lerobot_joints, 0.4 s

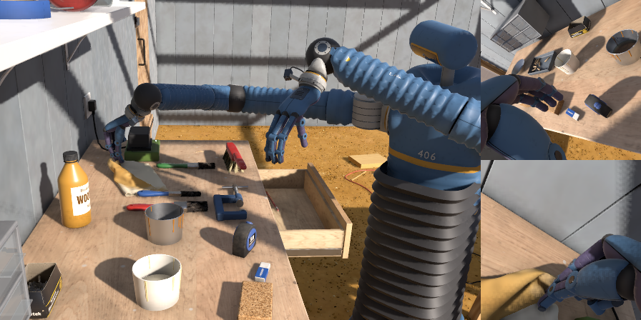R joints 93 72 -74 83 49 -88 70, 771 -779 208, 2 -3 -100, 45 -89 4, 0, tips 16 29 145, 15 43 143, 6 37 76, -9 36 58. L joints 110 13 -75 93 65 -99 74, 741 -138 386, 0 0 -100, -100 0 0, 116, tips 15 27 139, 23 -111 142, 6 -111 142, -10 -112 137. Torso joints 235. Camera 1623 431 742, -73 -59 -35, -64 77 3
{"right_j1.pos": 93.0, "right_j2.pos": 72.2, "right_j3.pos": -73.8, "right_j4.pos": 82.9, "right_j5.pos": 49.5, "right_j6.pos": -87.8, "right_j7.pos": 70.5, "right_grip.pos": 0, "right_thumb_x.pos": 16.0, "right_thumb_y.pos": 28.5, "right_thumb_z.pos": 144.9, "right_index_x.pos": 15.3, "right_index_y.pos": 43.0, "right_index_z.pos": 143.3, "right_middle_x.pos": 6.3, "right_middle_y.pos": 36.5, "right_middle_z.pos": 76.4, "right_ring_x.pos": -8.9, "right_ring_y.pos": 35.9, "right_ring_z.pos": 57.6, "left_j1.pos": 109.6, "left_j2.pos": 13.0, "left_j3.pos": -74.6, "left_j4.pos": 92.6, "left_j5.pos": 64.8, "left_j6.pos": -99.3, "left_j7.pos": 74.2, "left_grip.pos": 100, "left_thumb_x.pos": 15.2, "left_thumb_y.pos": 26.8, "left_thumb_z.pos": 138.8, "left_index_x.pos": 23.0, "left_index_y.pos": -110.9, "left_index_z.pos": 142.2, "left_middle_x.pos": 6.0, "left_middle_y.pos": -110.9, "left_middle_z.pos": 142.1, "left_ring_x.pos": -10.5, "left_ring_y.pos": -111.6, "left_ring_z.pos": 137.4, "t1.pos": 235.3}

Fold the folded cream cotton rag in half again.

{"right_j1.pos": 92.9, "right_j2.pos": 70.3, "right_j3.pos": -76.2, "right_j4.pos": 79.0, "right_j5.pos": 50.8, "right_j6.pos": -86.0, "right_j7.pos": 71.5, "right_grip.pos": 0, "right_thumb_x.pos": 17.0, "right_thumb_y.pos": 61.3, "right_thumb_z.pos": 140.3, "right_index_x.pos": 21.3, "right_index_y.pos": 14.0, "right_index_z.pos": 125.3, "right_middle_x.pos": 7.0, "right_middle_y.pos": 36.4, "right_middle_z.pos": 73.4, "right_ring_x.pos": -8.9, "right_ring_y.pos": 35.9, "right_ring_z.pos": 57.5, "left_j1.pos": 109.6, "left_j2.pos": 13.0, "left_j3.pos": -74.5, "left_j4.pos": 92.7, "left_j5.pos": 64.8, "left_j6.pos": -99.3, "left_j7.pos": 74.2, "left_grip.pos": 100, "left_thumb_x.pos": 15.2, "left_thumb_y.pos": 26.8, "left_thumb_z.pos": 138.8, "left_index_x.pos": 23.0, "left_index_y.pos": -110.9, "left_index_z.pos": 142.2, "left_middle_x.pos": 6.0, "left_middle_y.pos": -110.9, "left_middle_z.pos": 142.1, "left_ring_x.pos": -10.5, "left_ring_y.pos": -111.6, "left_ring_z.pos": 137.4, "t1.pos": 235.4}
